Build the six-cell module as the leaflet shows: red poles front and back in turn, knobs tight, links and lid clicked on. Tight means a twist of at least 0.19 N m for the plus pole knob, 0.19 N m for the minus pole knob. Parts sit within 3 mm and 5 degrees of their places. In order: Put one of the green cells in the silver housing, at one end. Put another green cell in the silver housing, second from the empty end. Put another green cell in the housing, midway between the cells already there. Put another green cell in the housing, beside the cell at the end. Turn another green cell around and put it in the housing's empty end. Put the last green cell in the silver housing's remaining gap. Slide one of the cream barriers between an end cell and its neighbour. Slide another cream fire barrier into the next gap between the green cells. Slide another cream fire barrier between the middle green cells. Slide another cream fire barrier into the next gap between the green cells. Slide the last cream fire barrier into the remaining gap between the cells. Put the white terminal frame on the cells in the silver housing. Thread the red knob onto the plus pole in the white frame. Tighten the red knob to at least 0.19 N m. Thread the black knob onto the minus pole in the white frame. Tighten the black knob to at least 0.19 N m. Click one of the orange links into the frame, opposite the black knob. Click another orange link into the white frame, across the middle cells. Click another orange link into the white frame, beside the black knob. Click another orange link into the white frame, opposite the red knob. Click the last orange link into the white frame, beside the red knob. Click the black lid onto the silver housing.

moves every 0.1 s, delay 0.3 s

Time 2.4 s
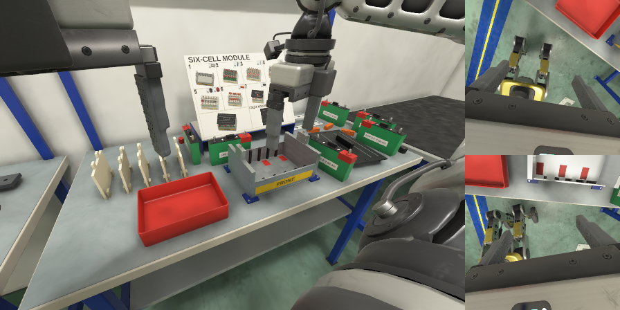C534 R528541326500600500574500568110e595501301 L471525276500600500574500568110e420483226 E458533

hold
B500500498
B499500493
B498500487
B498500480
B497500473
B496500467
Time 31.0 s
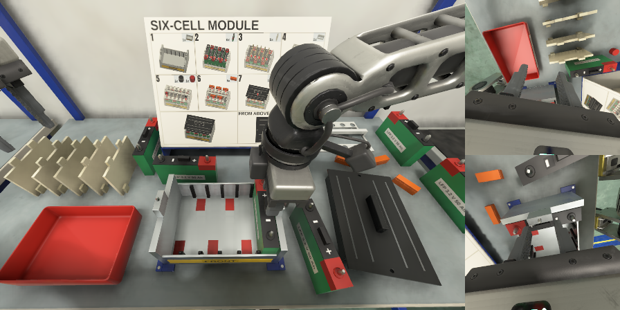C549 R519572287499600500497500400040e591504291 L421550305500600500537500593050e376511251 E500549

R534483505500518499500 L527519543500484500500e526491539
R532487506500518500500 L526522542500485500500e527497537
R532489506500518500500 L524525539501487500500e527501534
R532490505499518499500 L519528531501491500500e522505526
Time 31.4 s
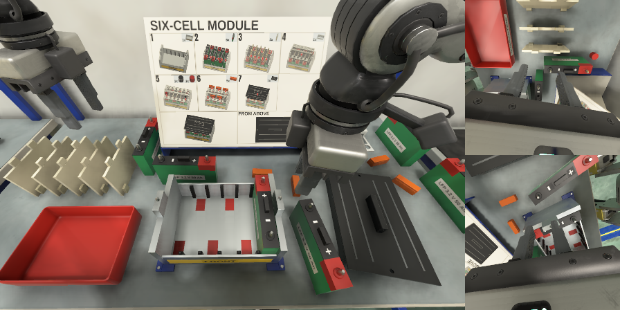C549 R533561289499600500472500404030e605501280 L432556324500600499514501599050e387505269 E500549

R531489505499518499500 L513528522501494500500
R530489505500518499500 L507524512
R531489505500518499500 L503517505
R533489505500518499500 L501509502501500499500
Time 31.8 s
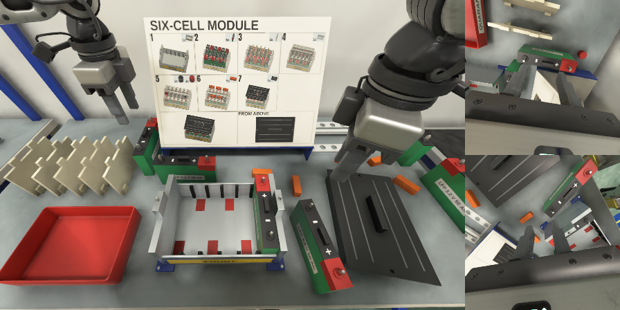C549 R547556291499600500446499416030e616504268 L441567338499600499499501600050e397506281 E500549

R534489505500518499500
R537490506500518499500
R539492507500517500500
R539499507500515500500
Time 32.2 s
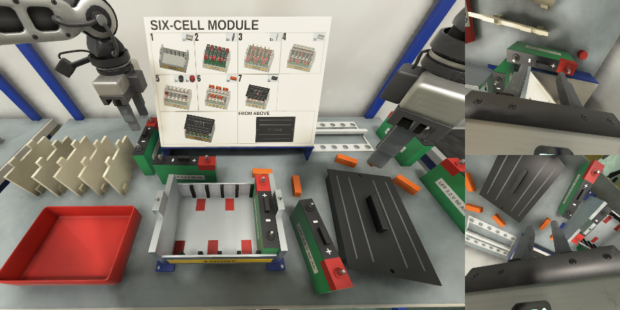C549 R559552294499600500427500431030e621507260 L442572339500600500498500600050e398508283 E500549

R535506505500511499500
R522513503500505499500
R510515502
R503510501
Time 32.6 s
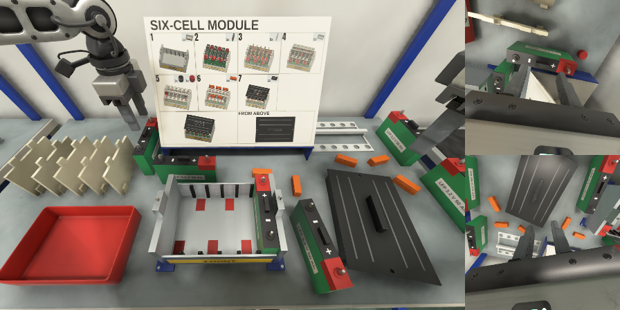C549 R576550296499600500413499451030e627514250 L442572339500600500498500600050e397508283 E500549

hold
hold
L500501500
L500509500
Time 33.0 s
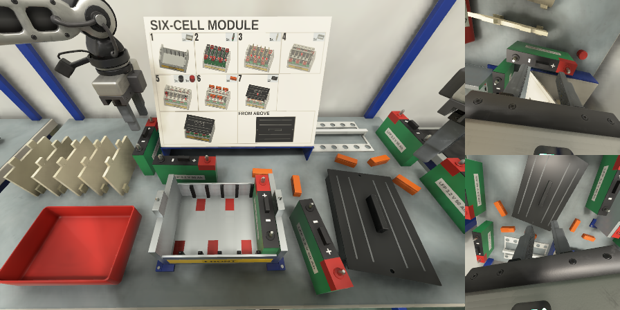C549 R581555297500600500412500453030e629518246 L442572339500600500498500600050e398508283 E500549

L500518499
L500520499
L500518500
L500513500
L500507500
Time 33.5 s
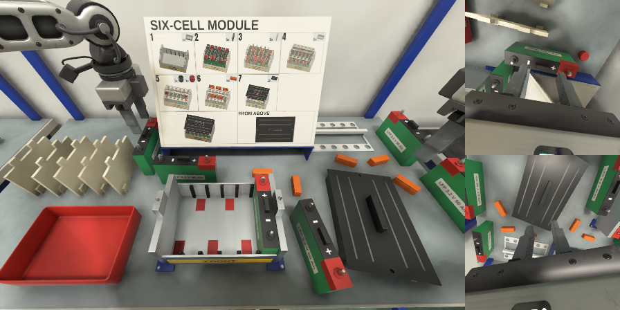C549 R581555297500600500412500453030e629518246 L442576339500600500498500600050e397510283 E500549

L501503500
L500503500
hold
hold
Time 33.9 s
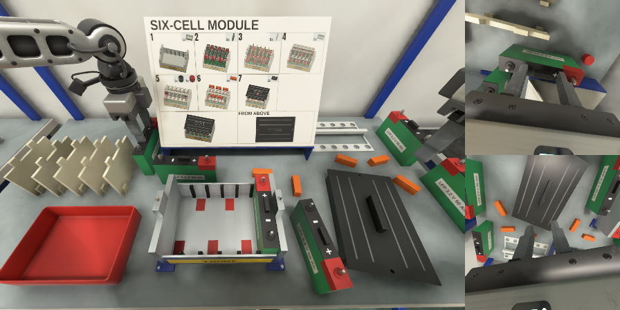C549 R581555297500600500412500453030e629518246 L442582339500600500498500600050e397512284 E500549

L500500500500499500460
L500500500500499500460
L500500500500500500467
hold
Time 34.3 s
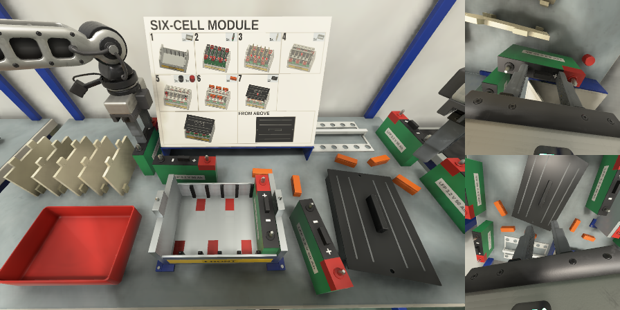C549 R581555297500600500412500453030e629518246 L442583339500600500498500600048e397513284 E500549

L500499500
L500494500
L500487499
L501479500
L502476500
L501475501e502488498
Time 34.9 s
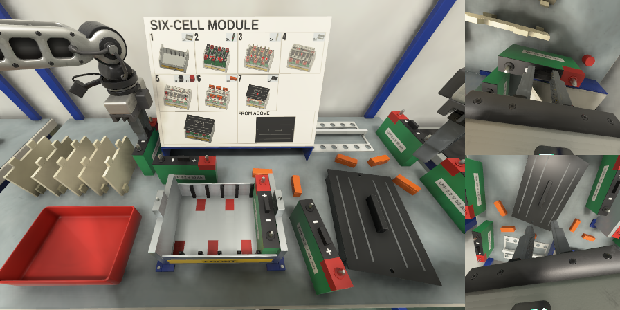C549 R581555297500600500412500453030e629518246 L442582339500600500498500600028e397513284 E500549

L500479501e502489498
L500487500
hold
hold
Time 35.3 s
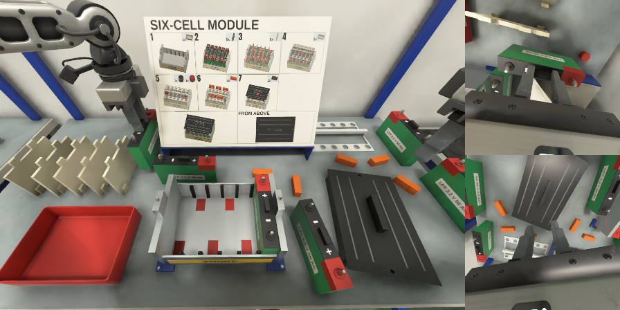C549 R581554297500600500412500453030e629518246 L442573339500600500498500600028e398508282 E500549

L500487499
L501474498
L502463495
L502457491
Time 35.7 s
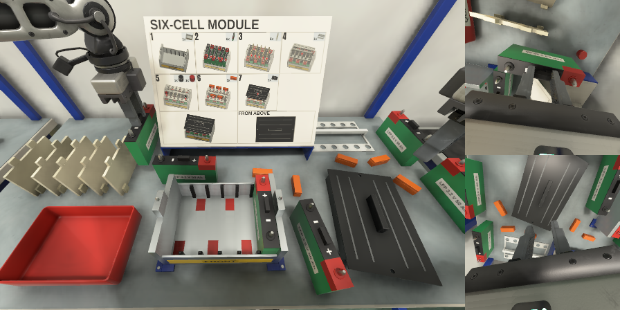C549 R581554297500600500412500453030e629518246 L442571339500600500498500600028e398508282 E500549

L503455483
L505456475e495481486
L507461466e493483483
L509468460e491487482
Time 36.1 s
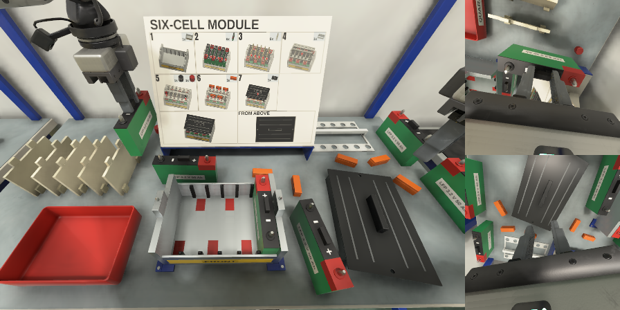C549 R581554297500600500412500453030e629517246 L442557337500600500498500600028e397503280 E500549

L512476456e491490482
L515482455e493491484
L521489456e497491489
L528495458e503489495
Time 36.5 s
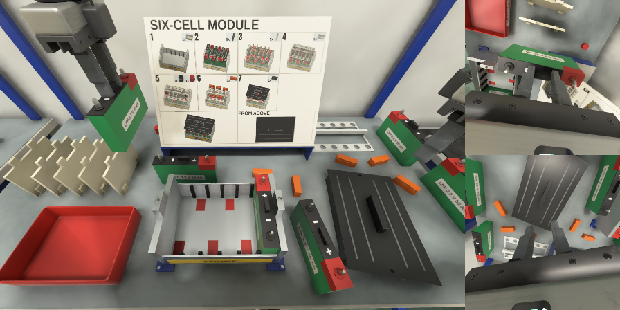C549 R581555297500600500412500453030e629518246 L446540320500600500498500600028e393495271 E500549

L534502462e510488502
L538508467e517487509
L540514473e522487514
L540520477e527488518
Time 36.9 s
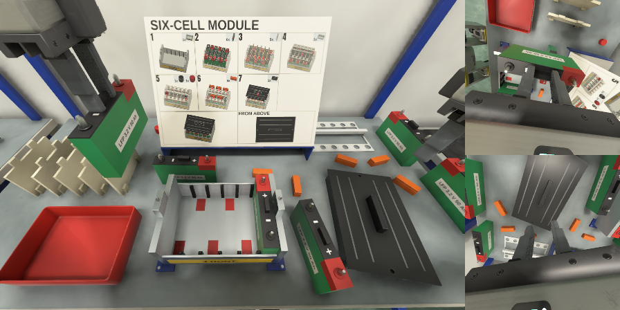C549 R581555297500600500412500453030e629518246 L456537301500600501498499600028e394491268 E500549

L536528480e528492520
L530533484e526497520
L520533489e521502517
L511530493e514505513
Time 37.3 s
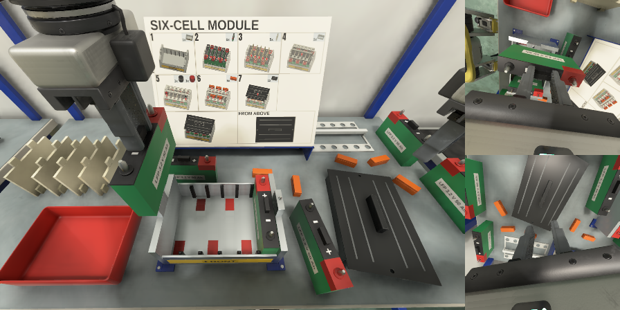C549 R581555297500600500412500453030e629518246 L473545290500600501498499600028e404486275 E500549

L505522497e508506510
L502514499e505505506
L501506499e502503503
Le501500500
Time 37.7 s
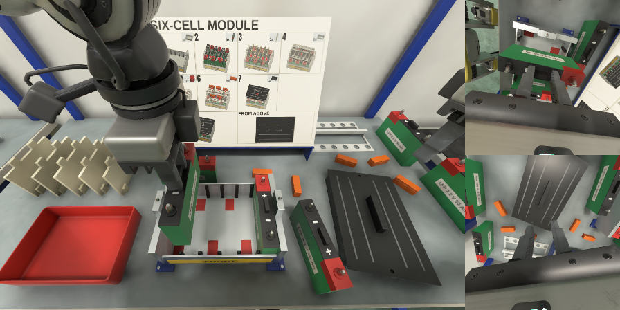C549 R581555297500600500412500453030e629518246 L480560286500600500498500600028e411488282 E500549

hold
hold
L501502501
L501508501
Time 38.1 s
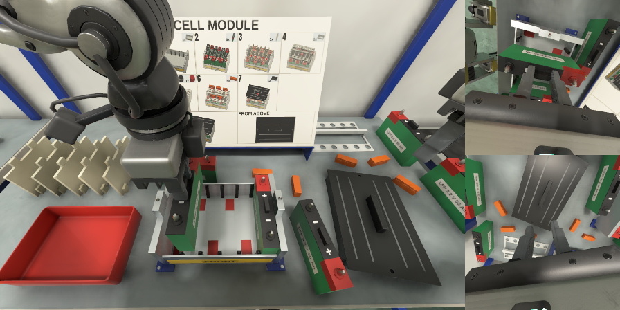C549 R581555297500600500412500453030e629518246 L481563286500600500498500600028e411488282 E500549

L500511500
L500512499
L500514500
L500516500
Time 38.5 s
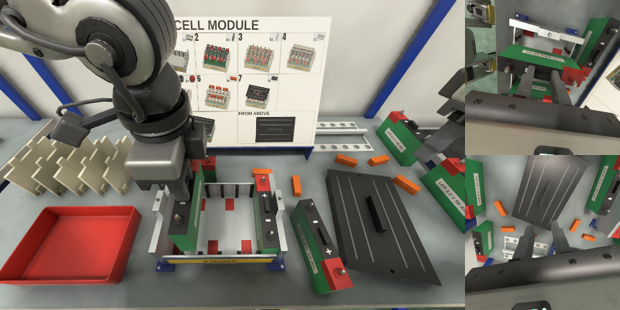C549 R581555297500600500412500453030e629518246 L481566286500600500498500600028e412490284 E500549

L500519500
L500519499e506505506
L500515500
L500510500
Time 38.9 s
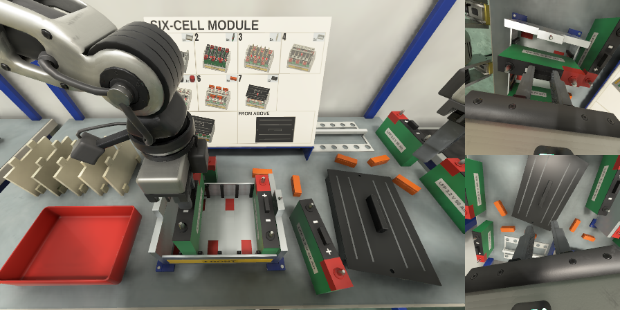C549 R581555297500600500412500453030e629518246 L481573286500600500498500600028e414493287 E500549

L500506500
L500503500
L500500500
hold
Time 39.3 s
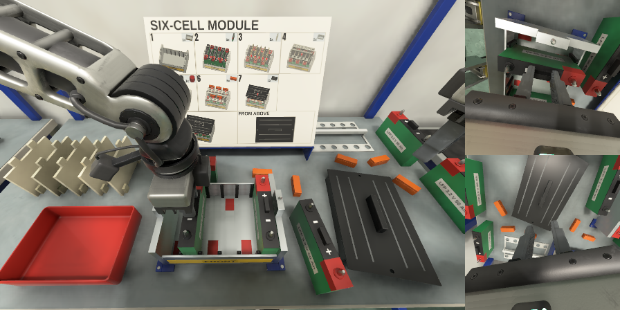C549 R581555297500600500412500453030e629518246 L481581286500600500498500600028e416495289 E500549

L500498500
hold
L500500500500500500512
hold
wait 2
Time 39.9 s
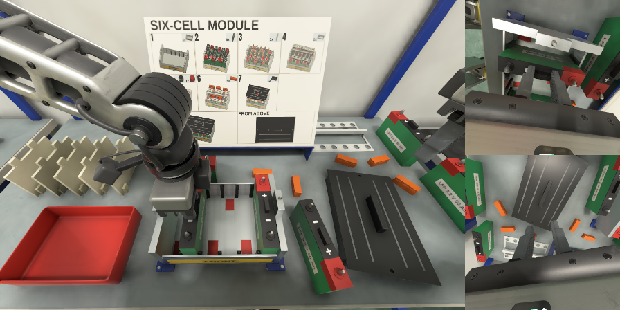C549 R581555297500600500412500453030e629518246 L481581286500600500498500600028e416496289 E500549

R502500500
R509499501500502500500 L500494499
R519498501500503500500 L500486499
R530501501500506500500 L497476500
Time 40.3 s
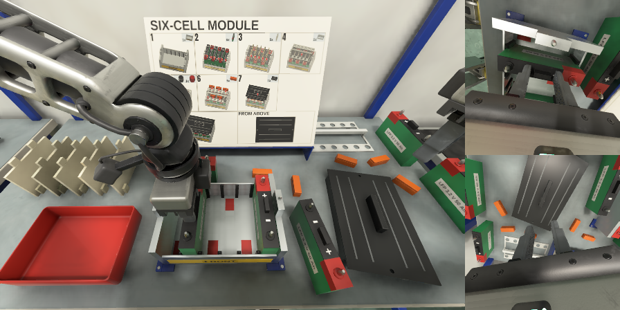C549 R581555297500600500412500453030e629518246 L481581286500600500498500600040e416496289 E500549

R539505502500509500500 L491468502
R546507503500512500500 L477466504500499500500
R550508503500515499500 L464468506500497500510
R550508503500516499500 L456474506499497500500e456504463
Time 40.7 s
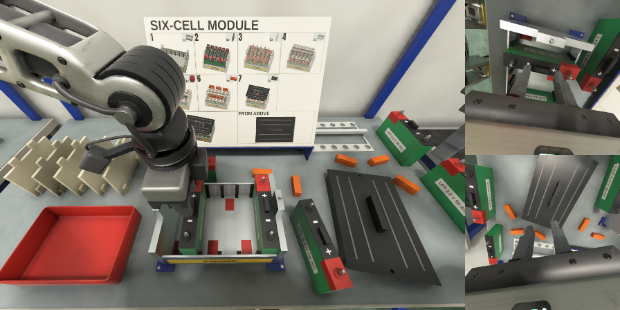C549 R593555298500600500408500461030e630522240 L479572286501600500498500600040e411492285 E500549

R550509503500516499500 L451479507499497501500e458510461
R550512503500515499500 L450482508500497501500e460517461
R547516503500513500500 L449484508500497501500e465521462
R537520503500509500500 L448485508500496501500e471523464
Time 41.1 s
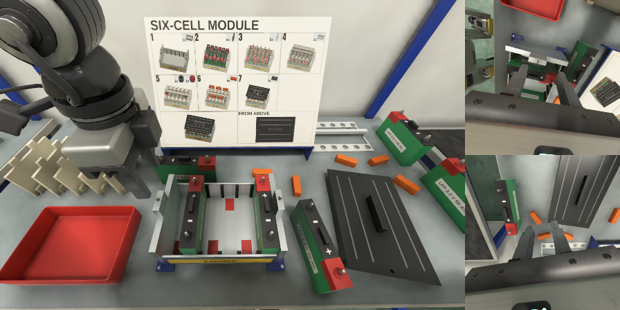C549 R615559299500600500401500484030e631527233 L461559289501600500494500600050e392494269 E500549

R527523502500505499500 L448485509500496501500e476525467
R515521502 L448485509500497501500e482524471
R506516501501501499500 L449488508499497501500e486521474
R502508500 L453496507
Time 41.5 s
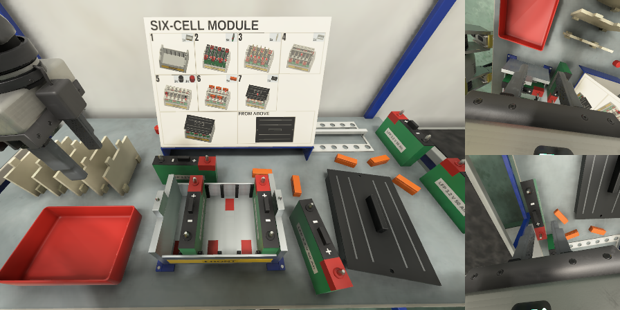C549 R632568300499600499400499498030e631528230 L439552292501600500488500599050e378505252 E500549

L459505507500499502500
L473513505500499502500
L487517503
L496512501
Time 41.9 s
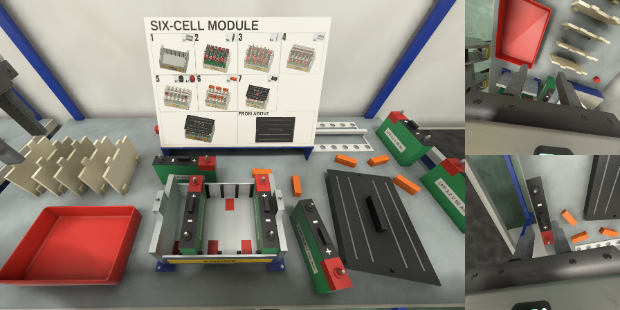C549 R634572300500600500400500499030e631529229 L419550295501600500486500599050e373514242 E500549

L499504500
hold
hold
R500510500
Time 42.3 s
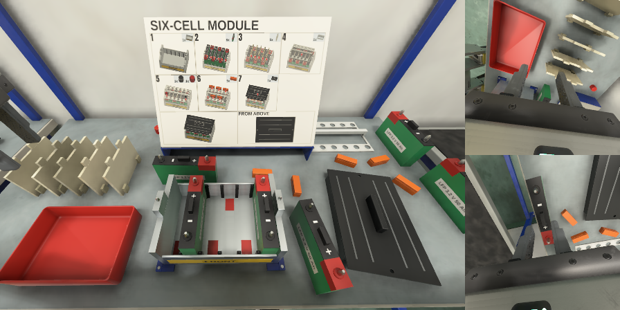C549 R634572300500600500400500499030e631529229 L415555296500600500485500599050e372517241 E500549

R499519500500499500500
R499521500
R500518500
R500512500
R500507500
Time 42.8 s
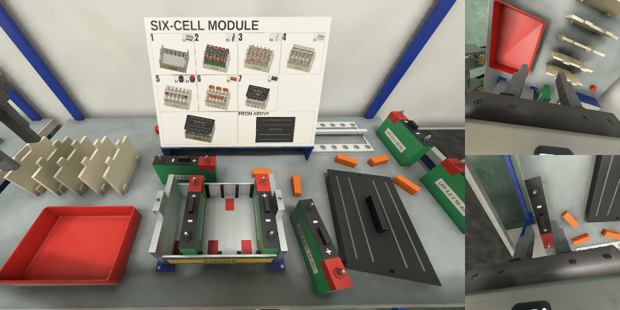C549 R634576300500600500400500498030e631529229 L415555296500600500485500599050e372517241 E500549

R500504500
R500503500
hold
hold
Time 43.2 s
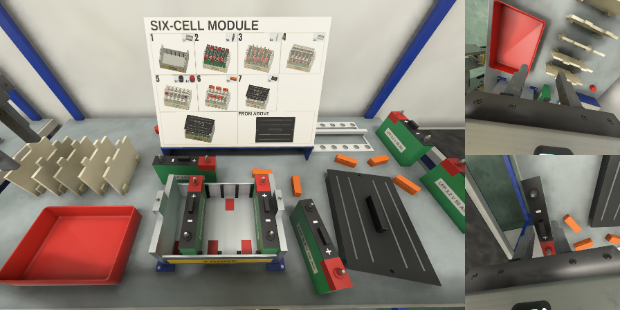C549 R634582300500600500400500498030e631529228 L415555296500600500485500599050e372517241 E500549

R500500500500500500470
hold
hold
hold
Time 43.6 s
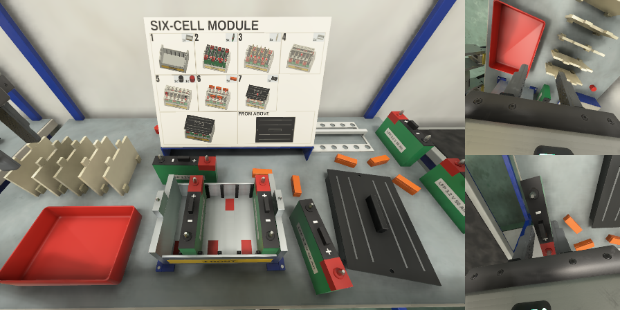C549 R634583300500600500400500498030e631529228 L415555296500600500485500599050e372517241 E500549

R500499500
R500494500
R500487500
R500480501500500500500
R499477501
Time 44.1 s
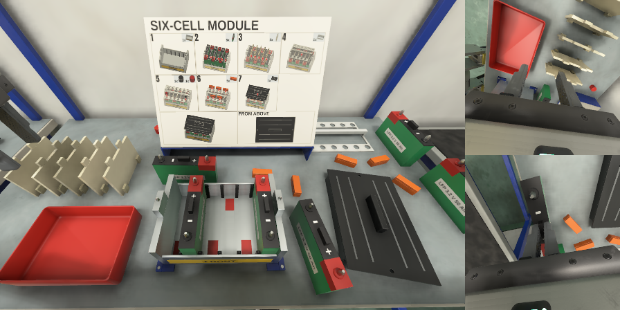C549 R634583300500600500400500498007e631530228 L415555296500600500485500599050e372517241 E500549

R499475500
R500479500
R500487500
hold
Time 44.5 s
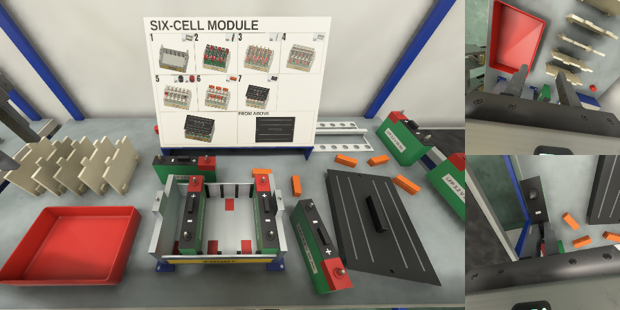C549 R634575300500600499400500498008e631529229 L415554296500600500485500599050e372517241 E500549

hold
hold
R493489499
R484480498
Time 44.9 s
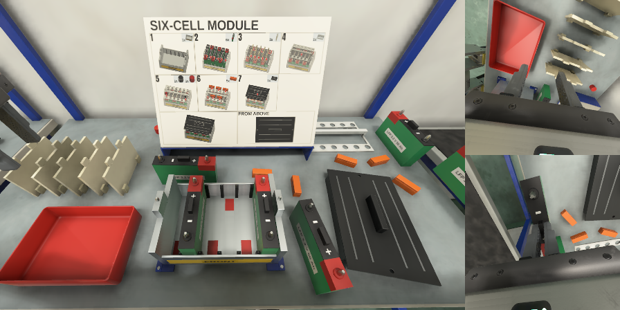C549 R634571300500600500400500498008e631529229 L415554296500600500485500599050e372517241 E500549

R470478498
R458482496
R451485495
R448486495
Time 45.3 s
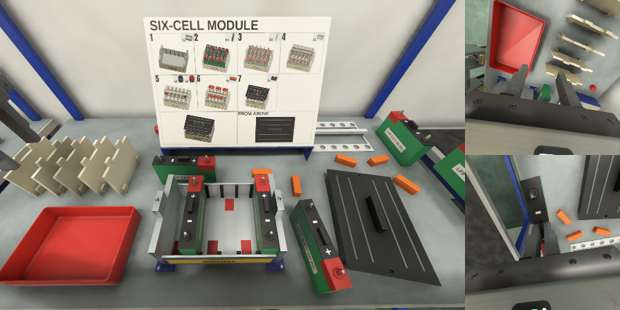C549 R629567300500600500400500499008e631528230 L415554296500600500485500599050e372517241 E500549

R447487495
R447487494
R447487494
R447487495
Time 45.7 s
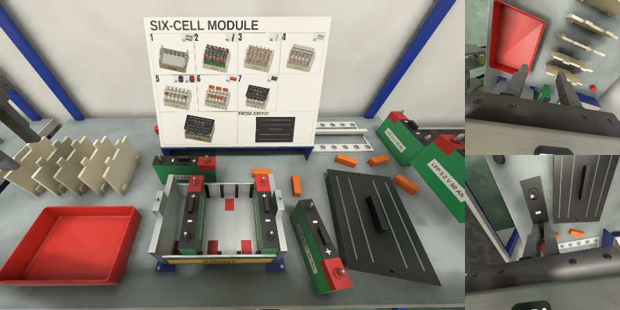C549 R604560297500600500400500498008e631526234 L415555296500600500485500599050e372517241 E500549

R447487495e494482529
R447487495e492478531
R447487495e487475535
R447487494
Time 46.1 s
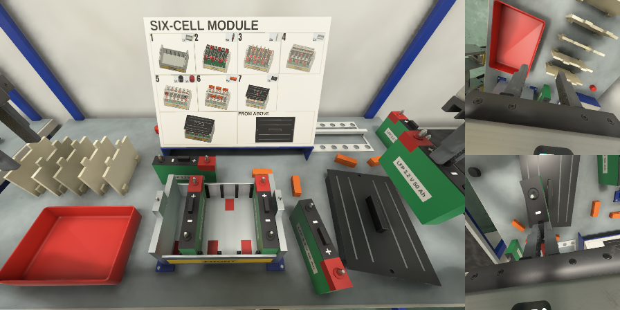C549 R581556295500600500400500498008e629520245 L415555296500600500485500599050e372517241 E500549

R447487495
R446487495
R446487495
R446487495e463472536
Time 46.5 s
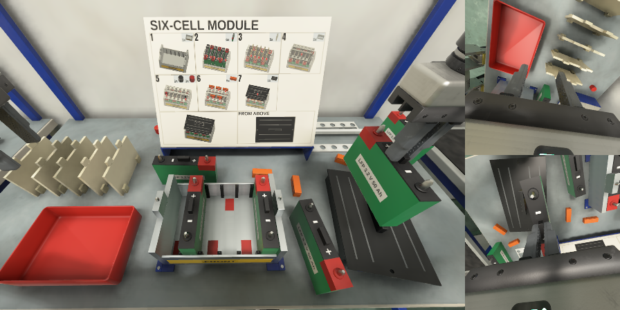C549 R558551292501600500400501498008e621509261 L415555296500600500485500599050e372517241 E500549

R446489495e459471532
R446491495e456475530
R446495495e453480528
R445499496e450483524
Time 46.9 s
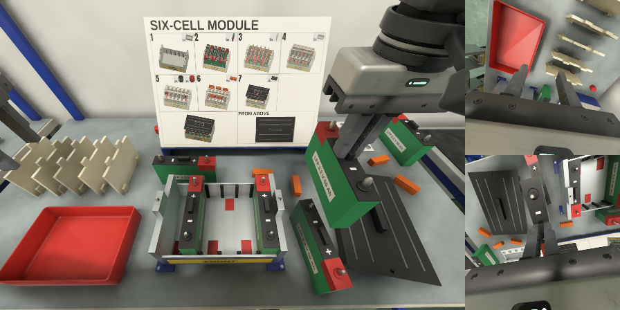C549 R535547290501600500400501498008e605497277 L415554296500600500485500599050e372517241 E500549

R446506496e449487521
R450514495
R462524496
R474531498
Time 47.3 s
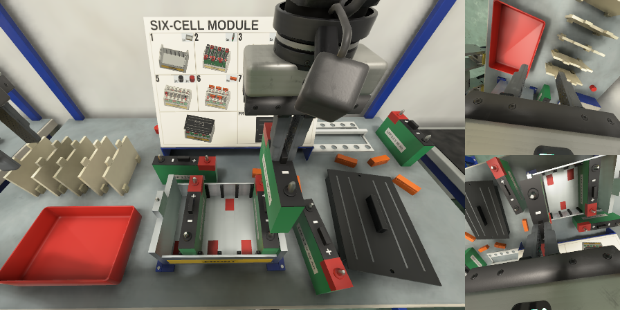C549 R512547288501600500400501498008e584490288 L415554296500600500485500599050e373517241 E500549

R486528500
R494522500
R498518500
R499516500
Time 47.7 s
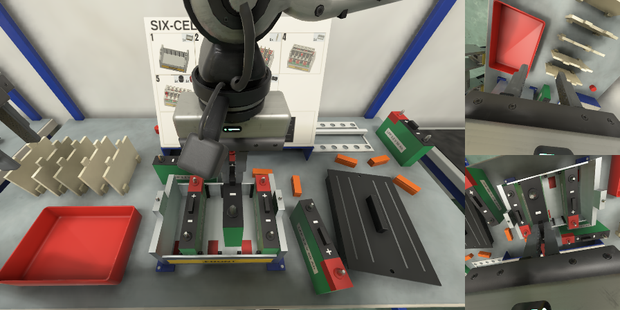C549 R500560286500600500400500498008e570493294 L415555296500600500485500599050e373517241 E500549

R500515501
R500514500
R501518500
R500521500
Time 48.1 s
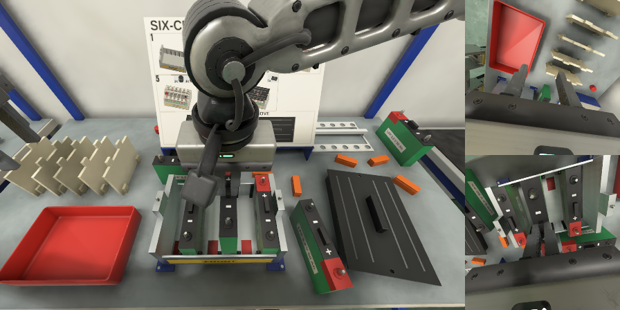C549 R499568286500600500400500498008e569496296 L415555296500600500485500599050e373517241 E500549

R500519499
R500513499
R500509500
R500506500
